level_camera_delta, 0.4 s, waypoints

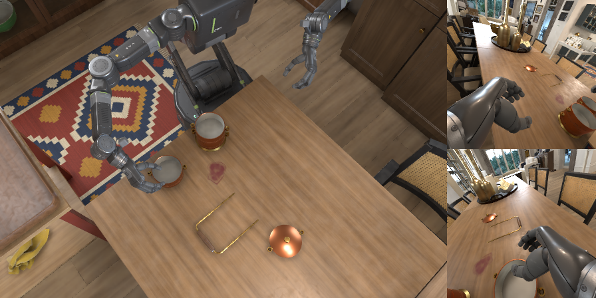R -227 1209 409, 76 62 20, 20 7 -98, 43, tips 15 18 124, 21 76 125, 4 76 125, -12 77 122, -28 79 109. L 261 1111 763, -67 62 -40, -51 -1 86, 47, tips 15 -16 124, 21 -77 125, 4 -78 125, -12 -78 122, -28 -80 109. Base. Camera 1331, 0 92 39, 100 0 0

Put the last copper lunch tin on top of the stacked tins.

R495523482499506501501t500500500i500501500m500500500r500500500l500500500 L635491595498497500501t500500500i500500500r500500500l500500500 B500500500
